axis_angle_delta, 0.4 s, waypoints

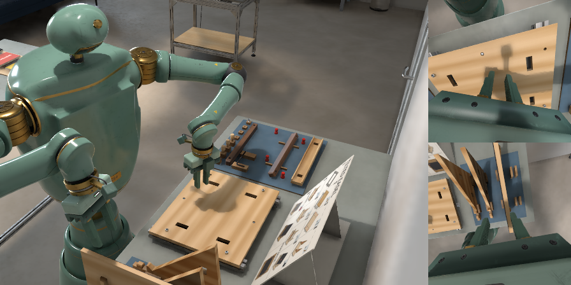R 472 -279 314, 26 5 -97, 27 -96 2, 45. L 352 194 98, 0 -1 -100, 23 97 -1, 24. Base. Camera 1084 -680 1037, -51 65 -56, 78 63 2

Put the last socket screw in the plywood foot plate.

right position: 0.0 0.0 0.0; rotation: -0.98 -0.10 -0.15 0.1
left position: -1.4 8.3 0.4; rotation: 0.02 0.01 1.00 30.6
base: 0.0 0.0 0.0
